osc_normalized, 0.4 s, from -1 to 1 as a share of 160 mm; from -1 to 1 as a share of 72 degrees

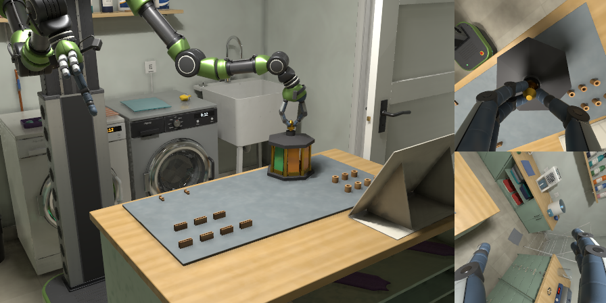R 845 -224 1348, 80 -4 -59, 53 -41 74, 126, tips 0 -75 146, 12 74 147, -12 74 147. L 553 644 1067, -6 -4 -100, 61 79 -7, 9, tips 0 15 144, 12 -12 146, -12 -10 145. Base. Camera 1947 -535 1573, -80 51 -32, 54 84 -2

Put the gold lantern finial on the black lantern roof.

[0.000, 0.000, 0.000, 0.000, 0.000, 0.000, -1.00, 0.000, 0.000, 0.000, 0.000, 0.000, 0.000, 0.000, 0.000, 0.000, 0.003, 0.004, -0.002, -0.017, 0.007, 0.136, 0.66, 0.000, 0.059, 0.007, 0.000, -0.074, 0.009, 0.000, -0.067, 0.003, 0.000, 0.000, 0.000]
